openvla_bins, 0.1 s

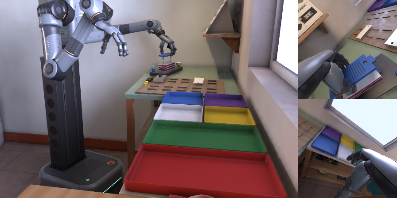R -153 -205 1270, 0 96 28, 88 13 -46, 96, tips 17 -13 122, 29 106 123, 6 107 125, -18 107 121. L 127 -314 2027, 1 96 27, -87 -13 47, 50, tips 17 -13 123, 27 -80 125, 6 -80 125, -14 -43 56. Base. Camera 1198, 0 -96 -28

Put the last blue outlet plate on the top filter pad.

128 128 128 128 128 128 255 128 128 128 128 128 128 128 128 128 128 128 128 128 135 130 127 128 127 96 128 128 128 128 128 128 128 128 128 128 128 128 128 128 128
